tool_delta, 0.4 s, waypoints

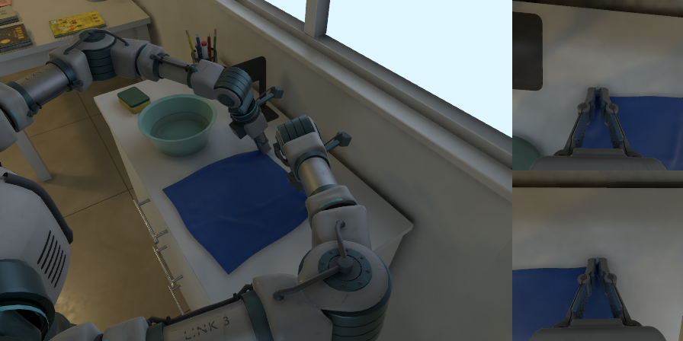R 126 628 545, 28 94 20, 58 0 -82, 5. L 4 628 714, 29 94 20, 57 0 -82, 7. Camera 1499, -2 71 70, 100 2 0

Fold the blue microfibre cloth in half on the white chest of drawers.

R496500475500500500495 L495499474500500500499
